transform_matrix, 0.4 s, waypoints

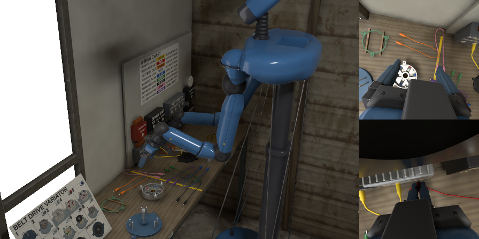R 620 -95 60, 49 0 -87, 0 -100 0, 11. L 499 322 171, 43 0 -90, 0 -100 0, 94. Base. Camera -480 1936 1256, 40 -82 -41, -90 -44 1
right matrix: 0.873 0.001 0.488 0.620 0.002 -1.000 -0.001 -0.095 0.488 0.002 -0.873 0.060; gripper: 0.011
left matrix: 0.905 0.003 0.426 0.499 0.004 -1.000 -0.002 0.322 0.426 0.004 -0.905 0.171; gripper: 0.094
base: 0.000 0.000 0.000

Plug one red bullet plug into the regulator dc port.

right matrix: 0.868 0.000 0.496 0.629 0.000 -1.000 -0.001 -0.095 0.496 0.001 -0.868 0.060; gripper: 0.000
left matrix: 0.905 0.003 0.424 0.500 0.004 -1.000 -0.002 0.322 0.424 0.004 -0.905 0.170
